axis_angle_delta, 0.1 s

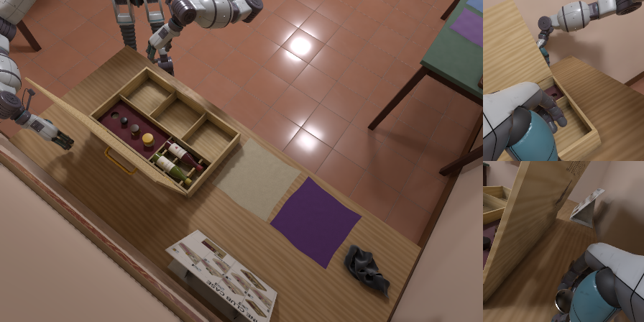R 809 -335 909, -7 22 -97, 77 63 9, 34, tips 21 30 153, 30 84 154, 6 85 154. L 472 119 1021, -14 -10 -98, -57 82 0, 59, tips 21 -18 153, 30 -98 154, 5 -98 155. Base. Camera 1560 218 2197, -38 14 -91, 18 98 8

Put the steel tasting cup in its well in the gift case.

right position: -2.8 -2.1 1.1; rotation: 0.66 0.72 0.22 0.4; gripper: 1.9; thumb: 0.2 1.3 -0.2; index: -0.1 -0.9 -0.2; middle: 0.0 -0.4 -0.1
left rotation: 0.98 -0.19 -0.04 0.1; gripper: 5.9; thumb: 0.0 0.0 0.0; index: 0.0 0.1 0.0; middle: 0.0 0.1 0.0
base: 0.0 0.0 0.0
